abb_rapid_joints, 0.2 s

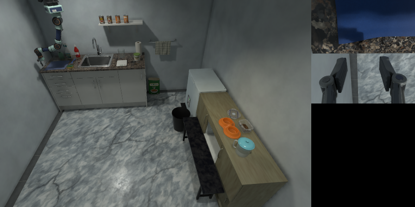R joints -57 13 74 0 -88 96, 226 349 206, -1 -1 -100, -64 -77 1, 50. Torso joints 585. Base. Camera -2721 851 1395, 54 -55 -64, -72 -70 -1
MoveAbsJ [-57.0,13.3,73.8,0.2,-87.8,96.4], vmax, fine, tool0;
g_MoveTo 49.6;
Set_torso [585.3];
Set_base [0.0,0.0,0.0];

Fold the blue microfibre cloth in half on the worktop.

MoveAbsJ [-54.8,19.4,59.0,0.0,-78.6,94.2], vmax, fine, tool0;
